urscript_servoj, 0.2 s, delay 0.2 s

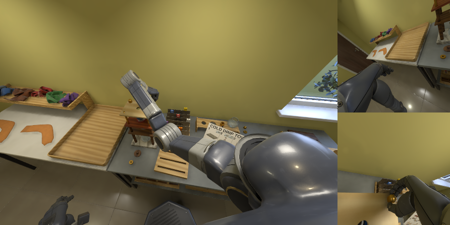R joints -16 63 3 50 -39 -101 66, 653 -174 389, -1 1 -100, 43 -90 -1, 22, tips 14 28 124, 24 65 125, 5 64 125, -10 43 56, -22 42 51. L joints 69 -40 -16 134 21 -62 -48, 298 297 254, 12 3 -99, -95 -28 -13, 96, tips 15 12 123, 21 -106 124, 4 -106 125, -13 -107 122, -28 -104 102. Torso joints 758. Base. Head -26 46. Camera 106 -35 861, 63 -30 -72, -44 -90 0
servoj([-0.2733, 1.0966, 0.0554, 0.8763, -0.6864, -1.7681, 1.1538]) # right
rq_move(198) # right
set_thumb([0.014, 0.028, 0.124]) # right
set_index([0.024, 0.065, 0.125]) # right
set_middle([0.005, 0.064, 0.125]) # right
set_ring([-0.010, 0.043, 0.056]) # right
set_little([-0.022, 0.042, 0.051]) # right
servoj([1.2125, -0.6940, -0.2808, 2.3305, 0.3729, -1.0886, -0.8360]) # left
rq_move(0) # left
set_thumb([0.015, 0.012, 0.123]) # left
set_index([0.021, -0.106, 0.124]) # left
set_middle([0.004, -0.106, 0.125]) # left
set_ring([-0.013, -0.107, 0.122]) # left
set_little([-0.028, -0.104, 0.102]) # left
set_torso([0.758])
set_base([0.000, 0.000, 0.0000])
set_head([-0.4501, 0.7984])

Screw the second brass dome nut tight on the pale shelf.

servoj([-0.1608, 0.8997, 0.0571, 1.2545, -0.3074, -1.5552, 0.3525]) # right
rq_move(171) # right
set_thumb([0.015, 0.024, 0.124]) # right
set_index([0.024, 0.070, 0.125]) # right
set_middle([0.006, 0.070, 0.125]) # right
set_ring([-0.010, 0.039, 0.061]) # right
set_little([-0.021, 0.039, 0.055]) # right
servoj([1.2125, -0.6942, -0.2811, 2.3302, 0.3727, -1.0877, -0.8362]) # left
set_base([0.000, 0.000, -0.0001])
